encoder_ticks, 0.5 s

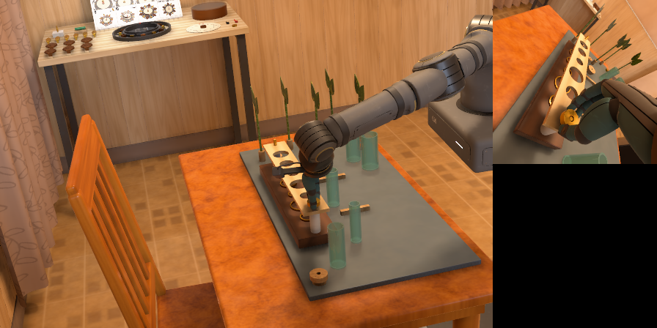R joints -50 88 -68 35 38 97 118, 532 194 113, 0 -1 -100, -17 -99 0, 20, tips 13 22 104, 18 55 105, 3 55 105. Torso joints 579. Base. Camera 752 1483 845, -6 -90 -43, -99 12 -11
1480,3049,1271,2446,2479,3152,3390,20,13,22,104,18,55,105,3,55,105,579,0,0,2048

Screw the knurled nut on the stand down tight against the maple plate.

1479,3048,1272,2450,2480,3151,3386,25,13,20,104,18,56,105,3,57,105,579,0,0,2048
